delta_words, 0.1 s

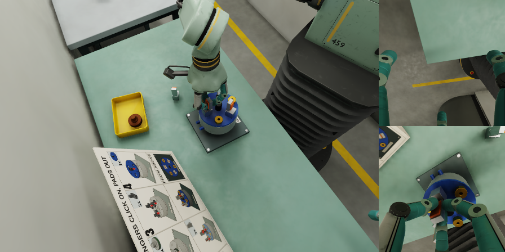R 19 528 327, 4 100 -7, 56 4 82, 9, tips 0 -15 146, 8 4 144, -11 7 146. L 386 472 -29, 0 100 0, -73 0 69, 142, tips 0 82 147, 71 -41 147, -71 -41 147. Base. Camera 689, -6 90 43, 100 6 0

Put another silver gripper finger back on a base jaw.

R down 5 close 9t500513493i498498499m510486491 L right 0 B500500500
